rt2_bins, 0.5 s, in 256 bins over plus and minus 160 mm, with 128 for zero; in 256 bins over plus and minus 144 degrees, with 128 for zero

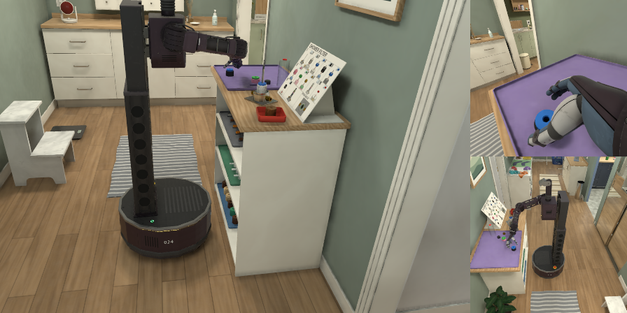R 419 346 924, -37 60 -71, 85 53 0, 70, tips 13 -2 105, 20 81 105, 6 81 105, -8 34 55, -18 33 50. Base. Camera -34 -1785 1463, 21 86 -46, 98 -21 5

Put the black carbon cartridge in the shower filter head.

0 127 126 111 128 128 128 56 128 131 128 128 125 128 128 124 128 128 128 128 128 128 128 128 128 128
